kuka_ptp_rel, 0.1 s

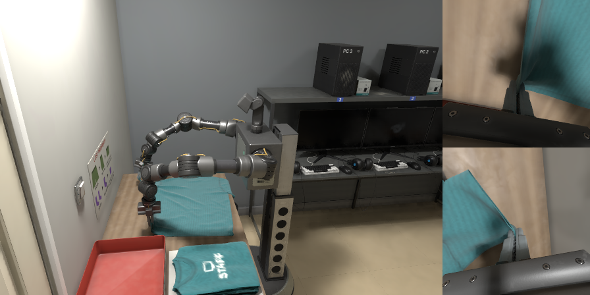R joints 99 17 -127 59 -49 9 -132, 750 -255 87, 37 1 -93, 93 2 37, 3. L joints 101 14 -127 67 -61 23 -124, 641 223 68, 0 0 -100, -100 -2 0, 3. Torso joints 700. Base. Camera 480 1498 1025, -14 -91 -39, -99 14 2

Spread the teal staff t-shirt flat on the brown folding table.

R: PTP_REL {A1 -0.06, A2 -0.08, A3 -0.03, A4 -0.19, A5 0.02, A6 0.10, A7 -0.06}
R: GRIP(0.0)
L: PTP_REL {A1 -0.05, A2 -0.07, A3 -0.05, A4 -0.17, A5 0.01, A6 0.08, A7 -0.08}
L: GRIP(0.0)
